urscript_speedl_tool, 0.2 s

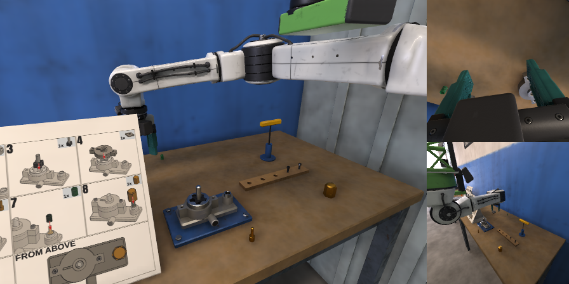R -221 271 570, 0 100 0, -50 0 -87, 82. Base. Camera 364, -1 37 93, 100 2 0

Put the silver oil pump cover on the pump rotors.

speedl(in_tool([-0.024, 0.011, 0.007, 0.00, 0.01, -0.20]), a=5)
rq_move(32)
set_base([0.000, 0.000, 0.00])
